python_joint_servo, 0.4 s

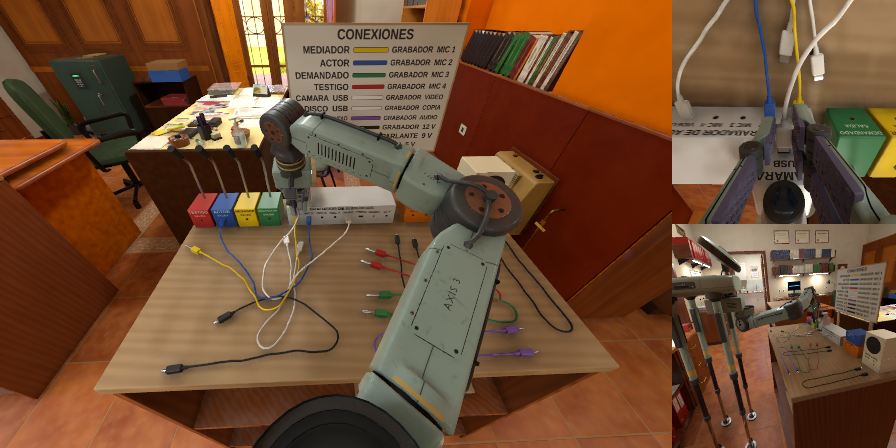R joints 40 104 -78 99 94 -92 58, 769 101 111, 24 1 -97, -5 100 0, 16. Torso joints 619. Base. Head 0 41. Camera 240 0 507, 75 0 -66, 0 -100 0
arm.servo_j([0.701, 1.811, -1.357, 1.736, 1.636, -1.607, 1.016])
arm.gripper.move(0.016)
torso.move(0.619)
base.move(0.000, 0.000, 0.000)
head.move(0.001, 0.719)

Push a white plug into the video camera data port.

arm.servo_j([0.698, 1.805, -1.356, 1.721, 1.634, -1.603, 1.005])
arm.gripper.move(0.009)
